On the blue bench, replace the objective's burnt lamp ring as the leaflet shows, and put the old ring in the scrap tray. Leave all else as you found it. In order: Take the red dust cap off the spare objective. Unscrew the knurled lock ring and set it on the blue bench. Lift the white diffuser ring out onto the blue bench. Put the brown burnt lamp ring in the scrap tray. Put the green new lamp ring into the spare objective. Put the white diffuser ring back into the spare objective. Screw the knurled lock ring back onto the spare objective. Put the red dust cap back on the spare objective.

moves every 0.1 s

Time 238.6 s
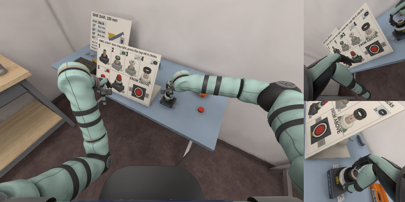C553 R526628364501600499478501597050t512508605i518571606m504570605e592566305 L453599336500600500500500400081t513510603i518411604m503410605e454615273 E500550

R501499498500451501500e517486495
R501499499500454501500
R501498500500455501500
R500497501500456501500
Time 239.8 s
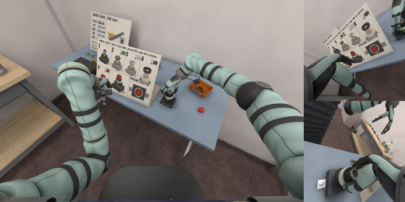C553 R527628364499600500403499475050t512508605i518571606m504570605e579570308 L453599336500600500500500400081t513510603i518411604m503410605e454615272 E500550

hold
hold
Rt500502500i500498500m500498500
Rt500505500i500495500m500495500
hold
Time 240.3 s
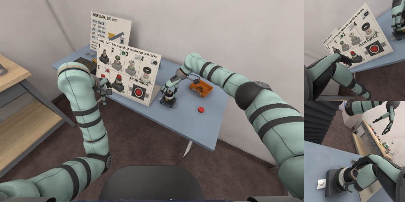C553 R527628364499600500404499474047t512510605i518569606m504569605e578570309 L453599336500600500500500400081t513510603i518411604m503410605e454615273 E500550

Rt500505500i500495500m500495500
Rt500504500i500495500m500495500
Rt500499500i500494500m500495500
Rt500502500i500498500m500499500
Rt501511498i499494498m500498499
Rt502520496i499490497m500496498
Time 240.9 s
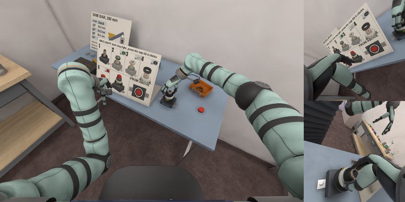C553 R527628364499600500404499474038t513513604i518563605m504564605e579570309 L453599336500600500500500400081t513510603i518411604m503410605e454615273 E500550

Rt502522495i499488497m500494498
Rt501521495i500486497m500493498
Rm500492499
Rt501520496
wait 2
R500498499500507499500
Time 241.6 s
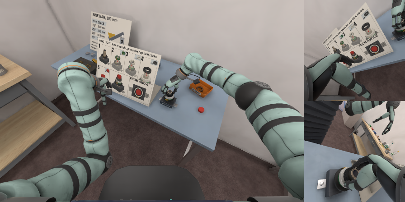C553 R527628364499600500404499474036t513514604i519563605m503563605e578570309 L453599336500600500500500400081t513510603i518411604m503410605e454615273 E500550

R500498499500515499500
R500498499500523500500
R500498499500531500500e528494491
R501498500501538500500
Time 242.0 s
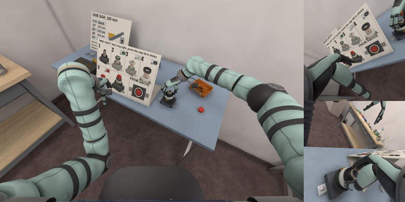C553 R526628364500600500400500508036t512514604i519562605m504563605e588569306 L453599336500600500500500400081t513510603i518411604m503410605e454615273 E500550

R501499500501543500500
R501498499500543500500
R501498499500541500500
R500499499500542500500e503496499
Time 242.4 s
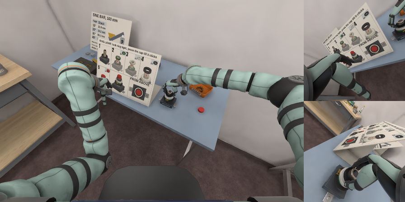C553 R527628364501600500425501566036t512514604i519563605m504564606e596559305 L453599336500600500500500400081t513510603i518411604m503410605e454615273 E500550

R500499499500545500500
R501499499501547500500
R501499499501548500500
R501499499501547500500
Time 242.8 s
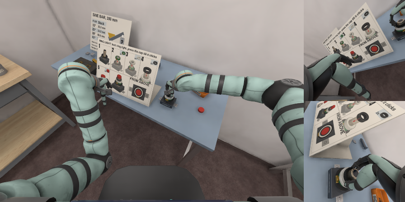C553 R526628364500600499477500597036t512515604i519563605m504564606e593564305 L453599336500600500500500400081t513510603i518411604m503410605e454615272 E500550

R501499499501546499500
R501499499500543498500
R501498499500540499500
R500498498500535499500e469501508
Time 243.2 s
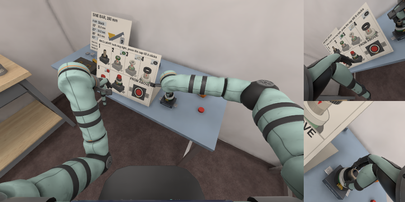C553 R527628365499600500550500587036t513514605i519563605m504563606e580568309 L453599336500600500500500400081t513510603i518411604m503410605e454615272 E500550

R500499498500528499500
R500498498500520499500
R500498498499513499500
R501498498500507499500
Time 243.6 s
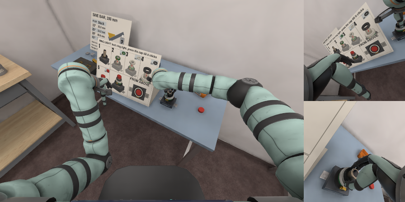C553 R527628365500600500574500568036t512514605i519563605m503564606e572568310 L453599336500600500500500400081t513510603i518411604m503410605e454615272 E500550

hold
R500498498500500500500
hold
Rt502519496i498488498m500492498
Rt501508499i499495499m500497499
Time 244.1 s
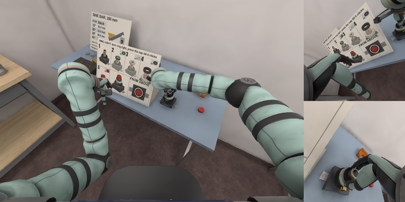C553 R527628365501600500577499564036t513514605i518563605m503564606e571568310 L453599336500600500500500400081t513510603i518411604m503410605e454615272 E500550

Rt500499500i501500500m500501500
Ri501501500
Rt500498500i500501500m500502500
Rt500498500i500502500m500502500
Rt500496500i500503500m500504500
Rt500496500i499506500m500505500
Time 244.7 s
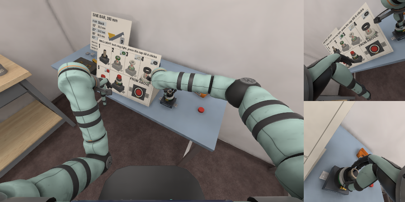C553 R527628365501600500576499564043t513511605i519567605m503567606e571568311 L453599336500600500500500400081t513510603i518411604m503410605e454615273 E500550

Ri499504500m500503500
Ri499502500
hold
hold
R500499499500492500500
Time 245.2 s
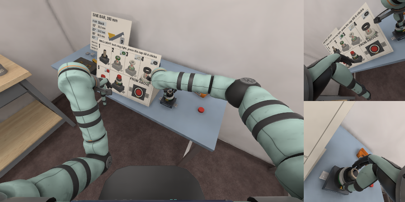C553 R527628365501600500575499566049t513508605i518570605m503570606e571568311 L453599336500600500500500400081t513510603i518411604m503410605e454615273 E500550

R500499499500482500500
R501498499500471500500
R501498499500461500500
R501498498500455501500
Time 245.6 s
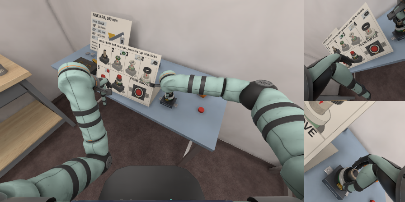C553 R527628365501600500543499590049t513508605i518570605m503570606e581568308 L453599336500600500500500400081t513510603i518411604m503410605e454615272 E500550

R501499498499451501500e536492489
R500499499500449500500
R500498499500449501500
R500498498499451501500
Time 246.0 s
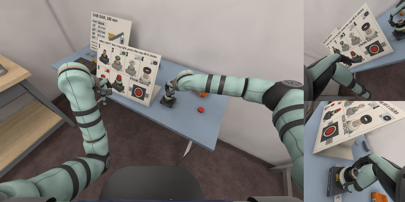C553 R527629364502600499460501591049t513508605i518570605m503570606e594564304 L453599336500600500500500400081t513510603i518411604m503410605e454615273 E500550

R500498499499454501500
R500498500500456501500
R500498500500457501500
R500497500500458501500
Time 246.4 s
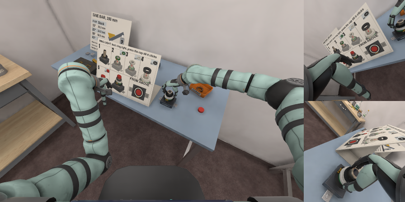C553 R527629364502600500411502546049t513508605i518570605m503570606e596562304 L453599336500600500500500400081t513510603i518411604m503410605e454615273 E500550

R499497499500458502500
R499498498500459501500
R499498499500465500500
R499498499500472500500
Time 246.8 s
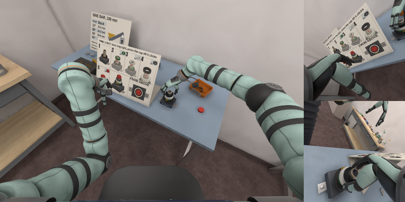C553 R527628364500600501400500496049t513508605i518570605m503570606e586569307 L453599336500600500500500400081t513510603i518411604m503410605e454615272 E500550

R499498498500479500500
R499498498500487499500
R500498499500495499500
hold
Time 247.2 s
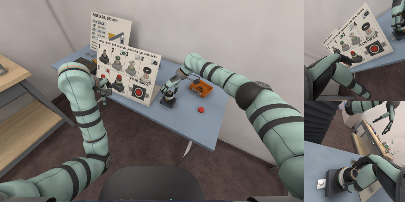C553 R527628364499600500403500474049t513508605i518570605m503570606e579570309 L453599336500600500500500400081t513510603i518411604m503410605e454615272 E500550

hold
Rt500502500i500498500m500498500
Rt500505500i500495500m500494500
hold
Rt500505500i500495500m500494500
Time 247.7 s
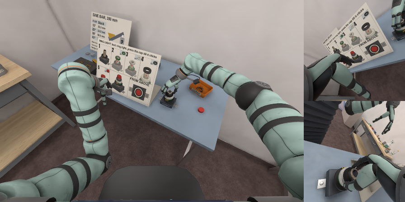C553 R527628364500600500403500475042t513511605i518566605m503566606e579570309 L453599336500600500500500400081t513510603i518411604m503410605e454615272 E500550

Rt500504500i500495500m500494500
Rt499499500i500495500m500499500
Rt500505499i500497500m500498499
Rt500514498i499493499m500495498
Rt501522495i499488497m500493497
Rm500493498
Rt501521495i500486497m500491498
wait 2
R499498499500506500500i499486497
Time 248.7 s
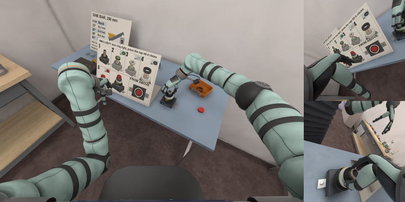C553 R527628364500600500403500475036t513514604i518563605m503563605e579570309 L453599336500600500500500400081t513510603i518411604m503410605e454615272 E500550

R500498499500514500500
R500498499500523500500e524496493
R500498499500531500500
R500499499500538500500
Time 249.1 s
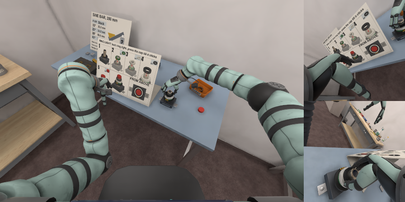C553 R526628364501600500400501508036t513514604i518563605m503563605e589568306 L453599336500600500500500400081t513510603i518411604m503410605e454615273 E500550

R501499499501543500500
R501499499501543500500
R500499498500541500500
R500499498500542500500e503497499
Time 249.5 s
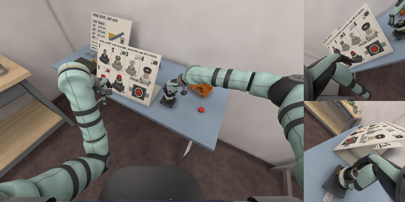C553 R527628364501600500425501566036t513515604i518563605m503563605e596559305 L453599336500600500500500400081t513510603i518411604m503410605e454615273 E500550

R500499498500545501500
R501499499501547501500
R501499499501548500500
R501499499501548499500
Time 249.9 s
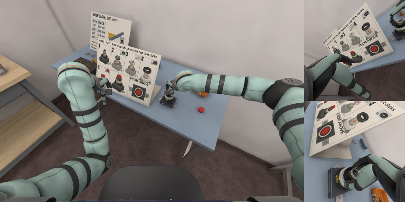C553 R527628364499600500486500599036t513515604i518564605m503563606e593564305 L453599336500600500500500400081t513510603i518411604m503410605e454615273 E500550

R500498499501546499500
R500499499500543499500e467506510
R500499499500540499500
R500499499500535499500
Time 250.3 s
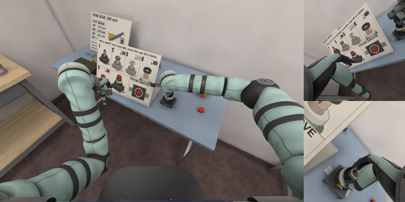C553 R527629365500600500549500587036t513514604i518563605m503563606e580567309 L453599336500600500500500400081t513510603i518411604m503410605e454615272 E500550

R501499499500529499500
R501499498500521499500
R500499498500513499500
R500498498500507499500
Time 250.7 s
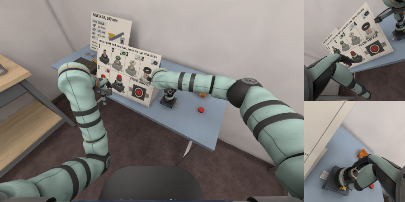C553 R527629365500600500574500567036t513514604i518563605m503563605e572568311 L453599336500600500500500400081t513510603i518411604m503410605e454615272 E500550

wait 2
Rt501519497i499488498m501492498
Rt500508499i500494499m501496499
Rt500499500i500501500m499500500
Rm500501500
Rt500498500i500501500m500502500
Rt500498500i500502500m500502500
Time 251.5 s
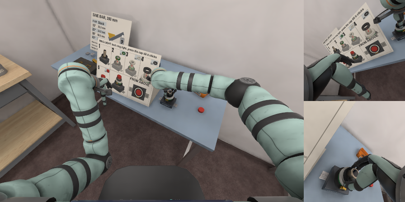C553 R527628365501600500577499564041t513512604i518566605m503565606e571568311 L453599336500600500500500400081t513510603i518411604m503410605e454615272 E500550

Rt500496500i500503500m500504500
Rt500496500i499506500m500505500
Ri499504500
hold
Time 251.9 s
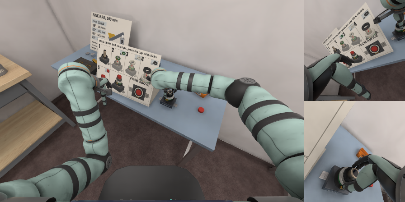C553 R527628365501600500577499564049t513509604i518570605m503570606e571568311 L453599336500600500500500400081t513510603i518411604m503410605e454615273 E500550

Rt499500500
Ri500499500
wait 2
R500499499500491500500
R500499499500481501500
R501498498500471501500e525497496
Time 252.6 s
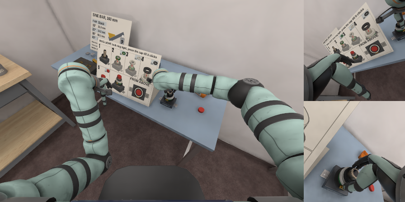C553 R527629365501600500570499571049t512509604i518570605m503571606e574568310 L453599336500600500500500400081t513510603i518411604m503410605e454615272 E500550

R501499498500462500500
R500499499500455500500
R500498499500450501500
R500498498500449501500e533490489
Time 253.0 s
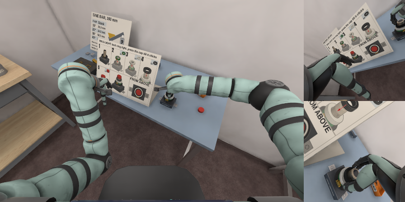C553 R526629365501600500516500599049t512509604i518570605m503571606e589566306 L453599336500600500500500400081t513510603i518411604m503410605e454615273 E500550

R500498498500449501500
R500499498499451501500
R500499499499454501500
R501498500500456501500
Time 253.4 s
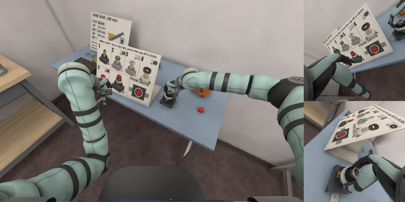C553 R526629364502600500437501578049t512509604i518570605m503571606e596561304 L453599336500600500500500400081t513510603i518411604m503410605e454615273 E500550

R500497501500457501500
R499498500500458501500
R499498499500458502500
R499498499500459501500
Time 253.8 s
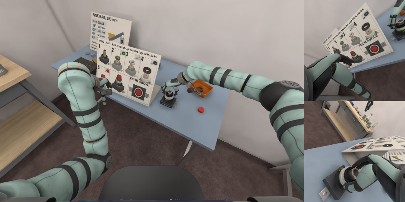C553 R527629364500600501403500523049t512509604i518570605m503571606e592566305 L453599336500600500500500400081t513510603i518411604m503410605e454615273 E500550

R499498498500464501500
R499498498500472500500
R499498499500480499500
R499498499500487499500
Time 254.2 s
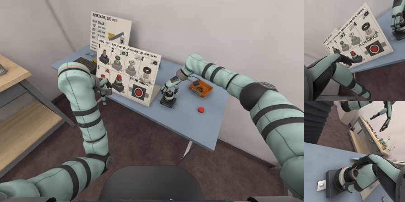C553 R527629364499600500402499479049t512509604i518570605m503571606e581569308 L453599336500600500500500400081t513510603i518411604m503410605e454615272 E500550

R500498498500494499500
hold
hold
hold
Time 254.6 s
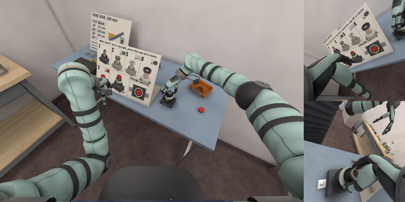C553 R527628364500600500403500474049t512509604i518570605m503571606e578569309 L453599336500600500500500400081t513510603i518411604m503410605e454615272 E500550

Rt500505500i500496500m500495500
Ri500495500
Rt500505500i500495500m500494499
Rt500499500i500495500m500494499
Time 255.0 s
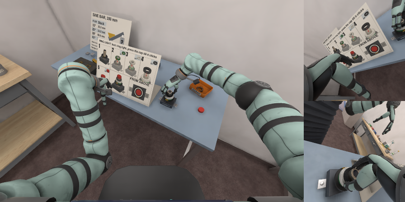C553 R527629364500600500403500474042t512512605i518566605m503566606e579569309 L453599336500600500500500400081t513510603i518411604m503410605e454615272 E500550

Rt500499500i500495500m500494500
Ri500499500m500498500
Rt501508499i500497499
Rt501517498i500492499m501498499
Rt502523495i500488497m501495498
Rt501521496i500488497m501494498
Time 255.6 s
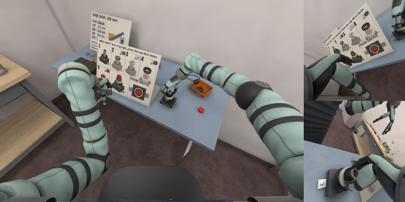C553 R527629364500600500403500474037t513514604i518563605m503564605e578569309 L453599336500600500500500400081t513510603i518411604m503410605e454615272 E500550

Rt501521496i499485497m500491498
Rt501519496i499486497m500492498
Rt500514498i499490499m500494499
hold
hold
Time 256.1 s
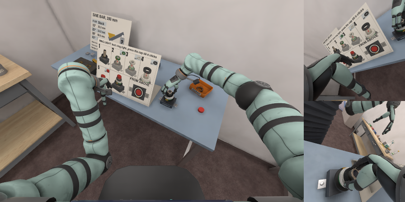C553 R527628364500600500403500474037t513513605i518563606m503563605e579569309 L453599336500600500500500400081t513510603i518411604m503410605e454615273 E500550

R500499499500506500500t501515497
R499499499500514500500
R500499499500523500500t501517497i500490498e524496493
R500499499500531500500t501516497
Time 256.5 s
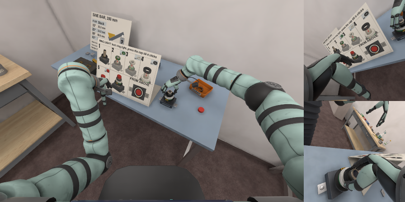C553 R526628364500600500400500494037t513513604i518562606m503563605e585569307 L453599336500600500500500400081t513510603i518411604m503410605e454615273 E500550

R500499500500538500500t501517497
R500499500501543500500t501519496i499489497m500493498
R500499499501543500500t502521496i499487497
R500499498500540501500t502522495m500492498
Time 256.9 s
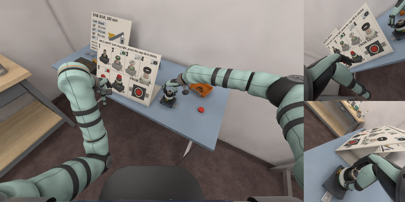C553 R526629365501600500420500560036t512514604i519563605m503563605e595560305 L453599336500600500500500400081t513510603i518411604m503410605e454615273 E500550

R500500498500541500500e503495499
R500500498500544500500
R501499498501547500500
R501499498501547500500
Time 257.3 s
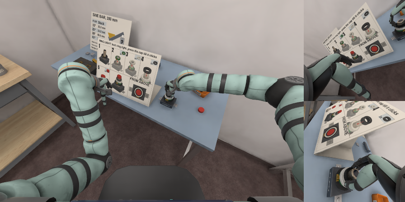C553 R526629364500600500466500594036t512515604i519563605m503564606e595561304 L453599336500600500500500400081t513510603i518411604m503410605e454615272 E500550

R500499499501547500500
R500499499500546499500t502519496i498485496
R501499498500544499500e467506511
R501499498500541499500
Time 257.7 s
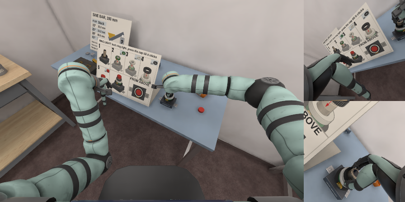C553 R527629364499600500541500591036t514515604i518563605m503564605e584566308 L453599336500600500500500400081t513510603i518411604m503410605e454615272 E500550

R500499498500535499500
R500499498500529499500
R501499497500522499500
R500499497499514499500
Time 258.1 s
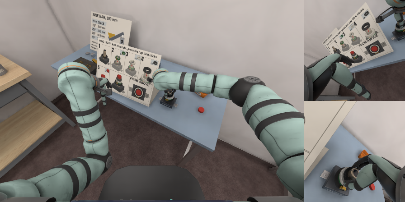C553 R527629364500600501573500568036t514514604i518563605m503563605e573567310 L453599336500600500500500400081t513510603i518411604m503410605e454615272 E500550

R500499497499508499500
hold
R500499497
hold
R500498498500500500500t499520495i499485497
hold
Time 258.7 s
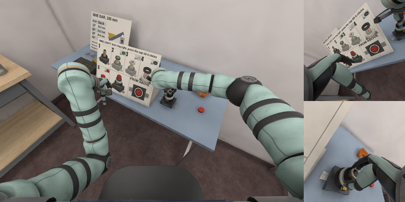C553 R527629365500600500577500564036t514514604i518563605m503563605e571567311 L453599336500600500500500400081t513510603i518411604m503410605e454615272 E500550

hold
hold
hold
R500498498500500500500
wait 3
Rt499513498i500490498m501494498
Rt500503500i500498500m500499500
Rt500499500i500501500m500501500
Rt500499500i500502500m500501500
Rt500498500i500502500m500502500
Rt500498500i500502500m500502500
Rt500495500i499505500m500506500
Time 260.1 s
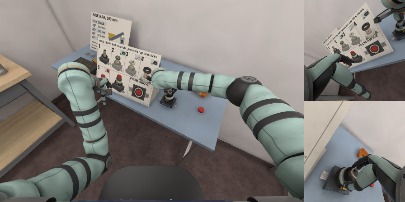C553 R527629365500600500577500564043t514511604i518567605m503566606e571567311 L453599336500600500500500400081t513510603i518411604m503410605e454615273 E500550

Rt499496500m500505500
Rt499498500i500503500m500503500
hold
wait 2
R500499499500491499500
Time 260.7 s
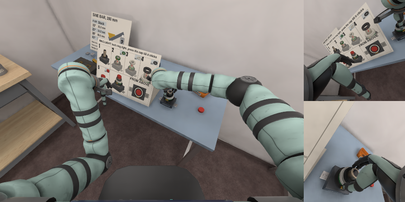C553 R527629365500600500577500564049t513508604i518570605m503570606e571567311 L453599336500600500500500400081t513510603i518411604m503410605e454615273 E500550

R501499499500481499500
R501499498500471500500
R501498498500461501500
R501498499500454501500
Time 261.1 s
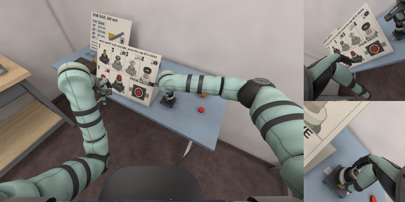C553 R527629364501600500542500591049t513508604i518570605m503570606e582567309 L453599336500600500500500400081t513510603i518411604m503410605e454615273 E500550

R500498499500451500500e534492490
R500498499500449500500
R500498499499449501500
R500498499499452501500
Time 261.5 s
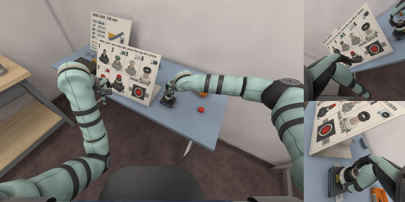C553 R526629364501600500467501595049t513508604i518570605m503570606e594563305 L453599336500600500500500400081t513510603i518411604m503410605e454615273 E500550

R500498499500456501500
R501498500500458501500
R500497500500458501500
R499497500500458501500
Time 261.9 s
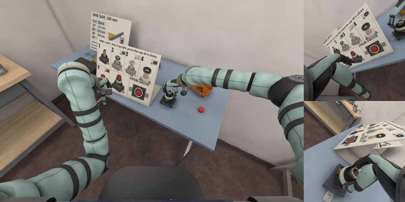C553 R527629364502600500421501561049t513508604i518570605m503570606e596561304 L453599336500600500500500400081t513510603i518411604m503410605e454615273 E500550

R499498499499457501500
R499498498499459501500
R498498498500464501500
R499498499500471500500
